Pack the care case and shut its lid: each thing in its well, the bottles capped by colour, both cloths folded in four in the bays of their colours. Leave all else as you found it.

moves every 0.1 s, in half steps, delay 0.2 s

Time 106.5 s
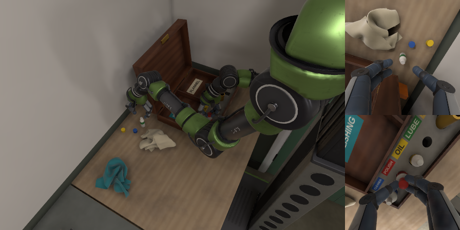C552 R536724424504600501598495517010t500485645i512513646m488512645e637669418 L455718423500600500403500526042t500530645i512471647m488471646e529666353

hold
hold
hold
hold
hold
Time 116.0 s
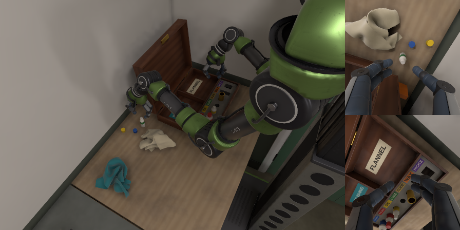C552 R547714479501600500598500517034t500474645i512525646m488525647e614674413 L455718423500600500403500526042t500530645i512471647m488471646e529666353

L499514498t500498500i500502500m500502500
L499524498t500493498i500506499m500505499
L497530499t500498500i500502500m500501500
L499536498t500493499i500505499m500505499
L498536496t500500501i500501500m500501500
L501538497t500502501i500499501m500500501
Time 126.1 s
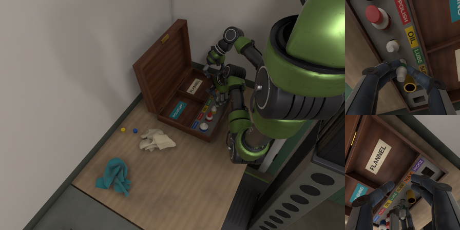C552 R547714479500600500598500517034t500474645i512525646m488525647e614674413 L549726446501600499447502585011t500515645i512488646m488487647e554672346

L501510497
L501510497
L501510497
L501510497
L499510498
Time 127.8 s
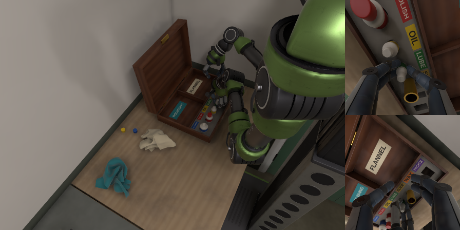C552 R547715479500600500598500517034t500474645i512525646m488525647e614674413 L549732446501600499447502584011t500515645i512488646m488487647e554672346

Lt500503500i500496500m500496500
Lt500508500i500490500m500492500
Lt500509501
Lt500509501i500492500
Lt500508501i500496500
Li500499500
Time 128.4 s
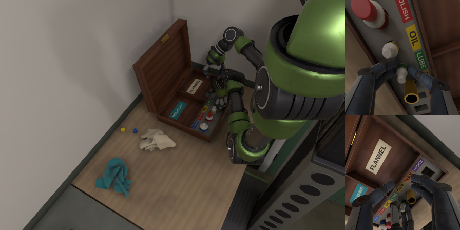C552 R547714479500600500598500517034t500474645i512525646m488525647e614674413 L549732446501600499447502584025t500522645i512480647m488479647e554672345

Li500501500
Lt500504501
hold
Lt500503501
hold
Lt500502501
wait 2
L502480499t500501501
L502458499
L497430499t500498500
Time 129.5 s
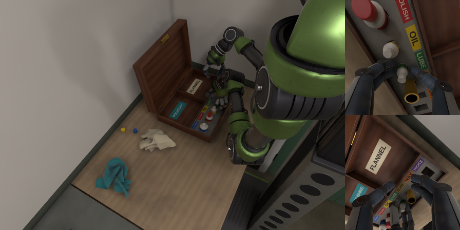C552 R547714479500600500598500517034t500474645i512525646m488525647e614674413 L549732446501600499447501584033t500527645i512477647m488477647e554672345

L491420496500498500500t500497499
L475426486500494500500t500497499
L455444478500490500500
L434464466498484501500
L420478460501480502500t500499500
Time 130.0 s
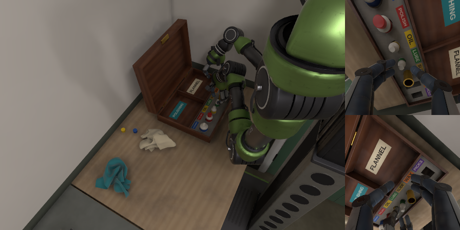C552 R547714479500600500598500517034t500474645i512525646m488525647e614674413 L548719446501600499446501584031t500525645i512477647m488477647e554672345

L410488453501478502500
L407490453501478502500
L408490454499478503500
L410490453499478503500
L410492453501476502500
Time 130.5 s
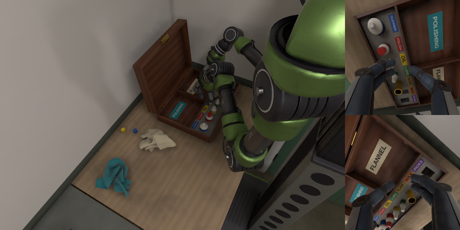C552 R547714479500600500598500517034t500474645i512525646m488525647e614674413 L532714439501600500436501576030t500524645i512477647m488477647e551673340

L408496454501476502500
L408500454501474502500
L408502454499472503500
L410502453499472503500
L410502453498472501500
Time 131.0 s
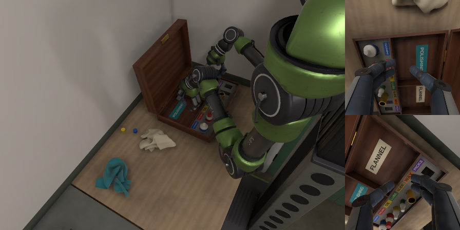C552 R547714479500600500598500517034t500474645i512525646m488525647e614674413 L512713429501600500423500564030t500524645i512477647m488477647e550673336

L410502453500472500500
L410504453501470502500
L410504453501470502500
L410504453499472503500
L411502453498472501500
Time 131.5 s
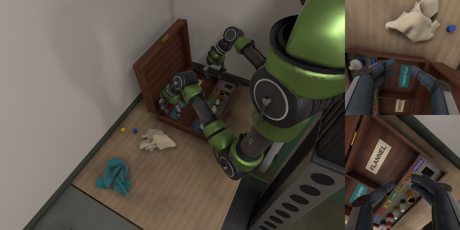C552 R547714479500600500598500517034t500474645i512525646m488525647e614674413 L492714420501600500411501546030t500524645i512477647m488477647e547673336

L412502454498472501500
L412506463498472501500
L411508475501472502500
L410514494501472502500
L411520511501474502500
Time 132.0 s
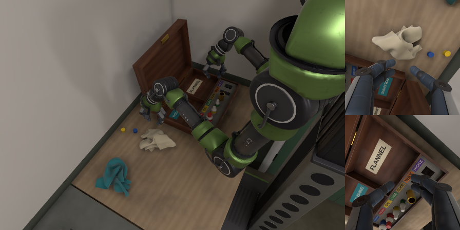C552 R547714479500600500598500517034t500474645i512525646m488525647e614674413 L470715409501600500403501524030t500524645i512477647m488477647e541672339

L416528524499476503500
L427536528499478503500
L445544523501484502500
L463548516501490502500
L481546507
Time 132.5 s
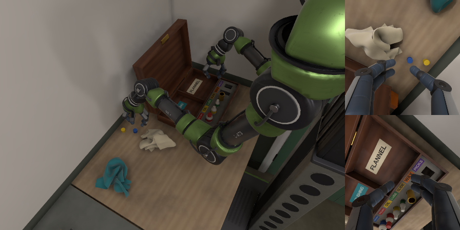C552 R546714479501600500598500517034t500474645i512525646m488525647e614674413 L451720412500600500400500505030t500524645i512477647m488477647e529668349

L492538502
L497522499
L500510500
hold
hold
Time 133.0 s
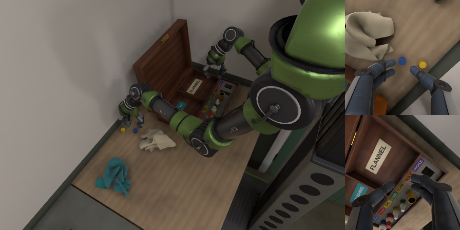C552 R547714479500600500598500517034t500474645i512525646m488525647e614674413 L446729414500600500400500500030t500524645i512477647m488477647e525665353

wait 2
L501502497
L501508497500498500500
L501512497
L500512500
L500512500
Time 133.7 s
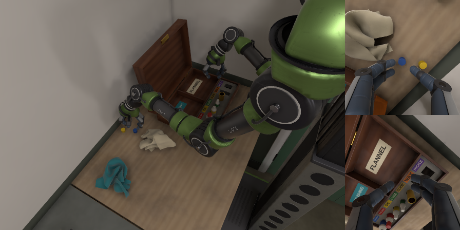C552 R547714479500600500598500517034t500474645i512525646m488525647e614674413 L446731414499600500400499500030t500524645i512477647m488477647e525665353

L500512500
L501512497
L501512497
L501512497
L501512497
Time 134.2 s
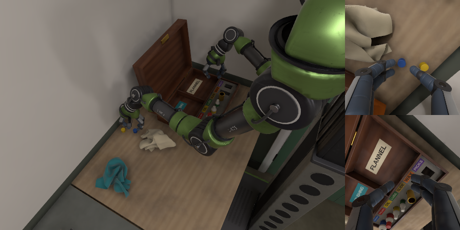C552 R547714479500600500598500517034t500474645i512525646m488525647e614674413 L445733414500600500400500499030t500524645i512477647m488477647e524664354

L501512497
L499512498
L499512498
L500512500
L502512499
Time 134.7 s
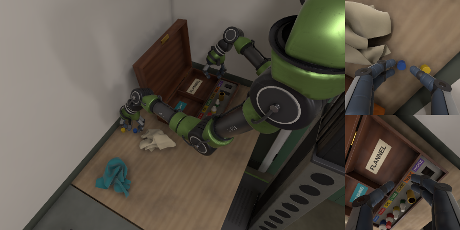C552 R547714479500600500598500517034t500474645i512525646m488525647e614674413 L445737414500600500400500500030t500524645i512477647m488477647e523664354

L500508500
L501506497
L501504497
L501504497
L502506499
